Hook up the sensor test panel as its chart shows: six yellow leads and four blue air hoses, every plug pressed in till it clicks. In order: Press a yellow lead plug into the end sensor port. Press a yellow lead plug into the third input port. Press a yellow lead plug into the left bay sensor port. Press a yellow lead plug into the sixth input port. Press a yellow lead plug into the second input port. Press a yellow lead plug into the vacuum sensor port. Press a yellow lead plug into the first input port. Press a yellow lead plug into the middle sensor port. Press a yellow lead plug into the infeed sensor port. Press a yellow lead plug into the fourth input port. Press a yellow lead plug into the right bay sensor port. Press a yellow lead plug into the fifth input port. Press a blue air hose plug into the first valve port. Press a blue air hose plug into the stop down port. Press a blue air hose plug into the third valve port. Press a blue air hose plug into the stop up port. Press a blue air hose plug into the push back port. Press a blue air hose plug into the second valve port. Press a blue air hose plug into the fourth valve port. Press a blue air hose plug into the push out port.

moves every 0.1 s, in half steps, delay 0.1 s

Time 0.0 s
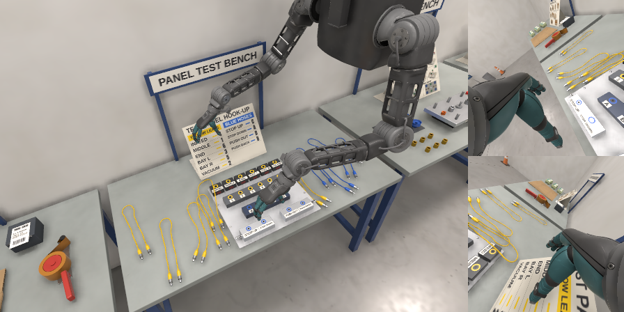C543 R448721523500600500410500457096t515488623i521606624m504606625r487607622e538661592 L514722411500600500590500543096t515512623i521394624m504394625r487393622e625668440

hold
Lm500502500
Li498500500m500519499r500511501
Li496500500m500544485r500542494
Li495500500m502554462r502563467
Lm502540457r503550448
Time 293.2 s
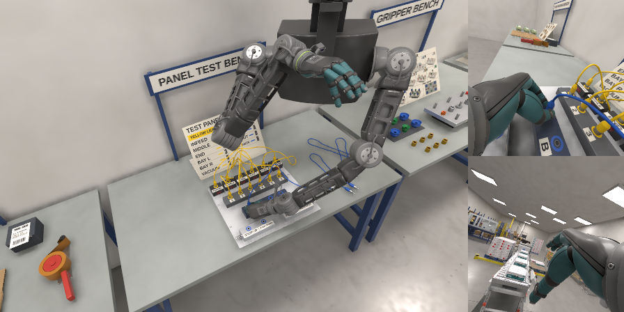C543 R560597396546565439512428432096t515488623i521606624m504606625r487607622e481658445 L495767446470569566590498543004t520466624i516440626m507455563r490456556e607689442

Lt497508500i499492499m500499504r500502505
Lt496504500m500501505r500501505
Li500498500m499502507r500501505
L502494494r500501505
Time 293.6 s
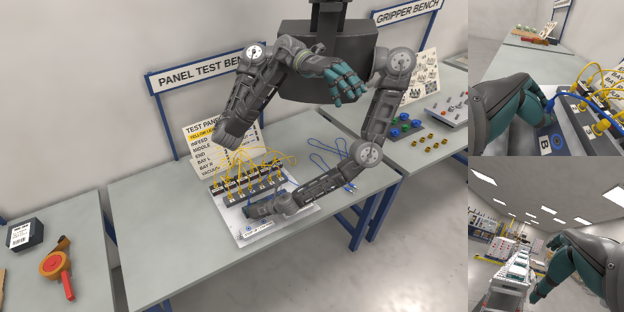C543 R560597396546565439512428432096t515488623i521606624m504606625r487607622e481658445 L495767447471569566590498543016t517474624i515432625m507455567r490458560e607689442

L510478482m500501504
L519462466498500499500m500500502r500501503
L529444454494500498500t499500500m500500502
L536428449487498494500
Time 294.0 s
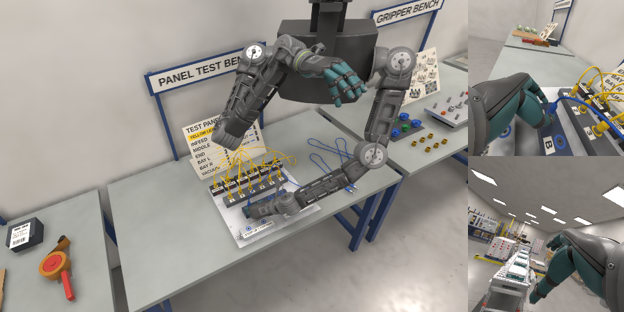C543 R560597396546565439512428432096t515488623i521606624m504606625r487607622e481658445 L497763443471570565590498543014t516474624i515432625m506457572r490459565e611688437

L545420452481496491500
L550420458478496489500
L552426468476496487500m500499501
L551432475475494486500
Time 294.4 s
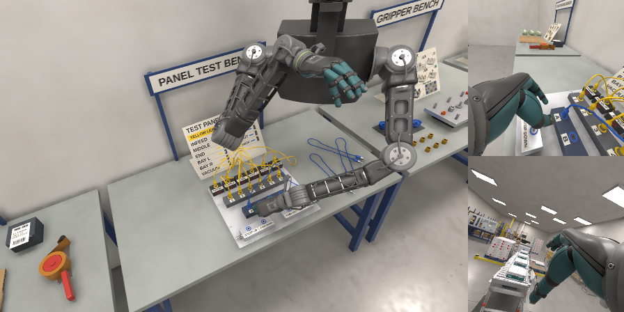C543 R560597396546565439511428432096t515488623i521606624m504606625r487607622e481658445 L507747432474580554589499545014t515474624i515432625m506457573r490460566e625675419

L561440482473490485500
L574448488470490482500
L584466501470488482500e570492502
L584484513470488482500
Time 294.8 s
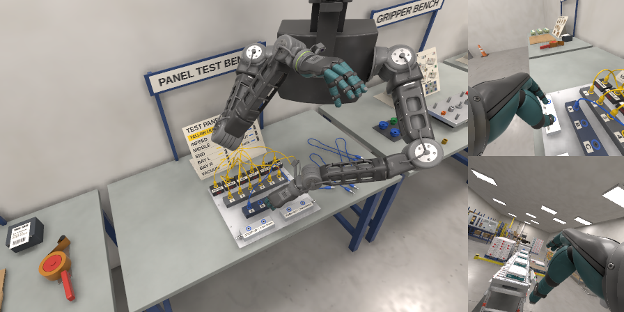C543 R560597396546565439511428432096t515488623i521606624m504606625r487607622e481658445 L521734427481592535586498551015t515474624i515432625m506456574r490460566e640670415

L581502526472486481500
L576510532473484479500
L572516531474484478500
L569518528474484478500
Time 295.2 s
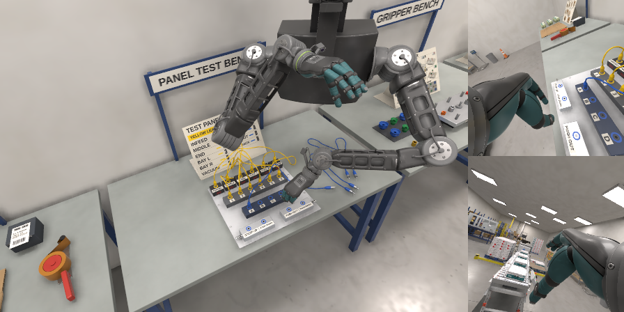C543 R560597396546565439512428432096t515488623i521606624m504606625r487607622e481658445 L540733431493599511579499562015t515474624i515432625m506456574r490460566e653673420

L567520529476484479500e508518521
L566522531477482477500e501520520
L566522528479480476500e496524523
L564520530479480476500e495526524
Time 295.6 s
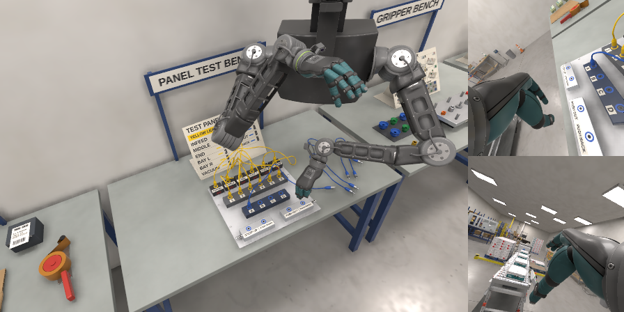C543 R560597396546565439512428432096t515488623i521606624m504606625r487607622e481658445 L556737436508599493569500572015t515474624i515432625m506456574r490460566e654677425

L564518530480480474500e489528525
L564518530483478474500e486530525
L560518531484478473500e482530527
L557518529484478473500e481530528
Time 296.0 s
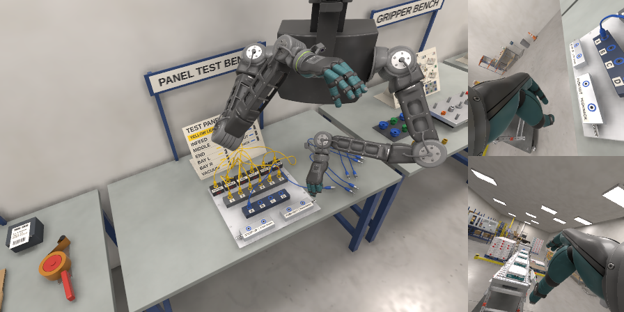C543 R560597396546565439512428432096t515488623i521606624m504606625r487607622e481658445 L568740441524596483558500581015t515474624i515432625m506456574r490460566e653681429

L553522530485478474500e481528531
L549524532488478477500e498540557
L540526530492482479500e526556607
L535526530493484481500e536556632
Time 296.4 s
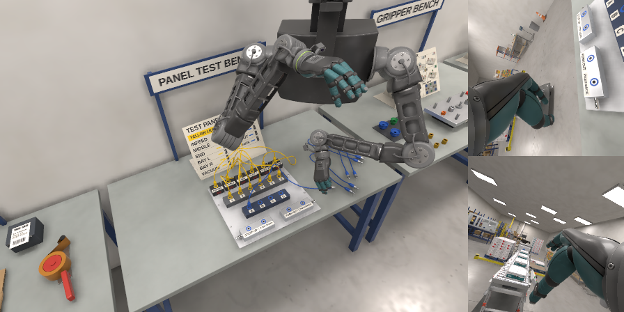C543 R560597396546565439512428432096t515488623i521606624m504606625r487607622e481658445 L582744447545587479542500591015t515474624i515432625m506456574r490460566e653691444

L530526529493484483500e526542626
L528528529492482482500e511532621
L528538541492480479500e496526632
L526548555493476475500e480518639
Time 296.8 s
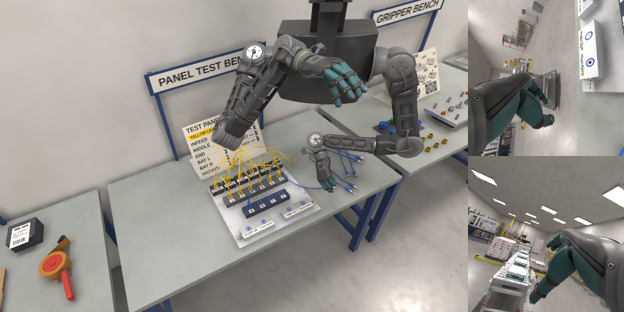C543 R560597396546565439512428432096t515488623i521606624m504606625r487607622e481658445 L589749454559578482529500596015t515474624i515432625m506456574r490460566e656699472

L518556561493474475500e458512630
L510560562494476476500e442506612
L507560562496476478500e435500592
L504554559497480482500e437496578
